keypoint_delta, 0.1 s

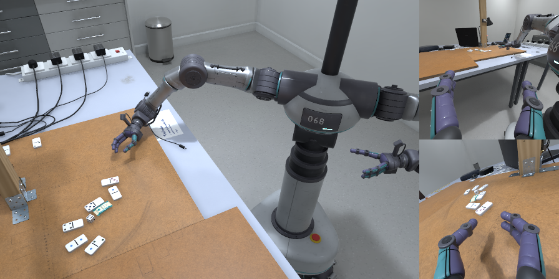R -281 680 772, -36 23 -91, -87 26 41, 30, tips 0 -21 96, 8 20 97, -8 20 97. L 395 608 635, -100 7 4, 5 9 99, 83, tips 0 50 96, 8 -49 97, -8 -49 97. Camera 726, 0 64 77, 100 1 0

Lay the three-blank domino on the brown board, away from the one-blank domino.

R508478479479526511478526528t500501500i500500500m500500500 L500500500
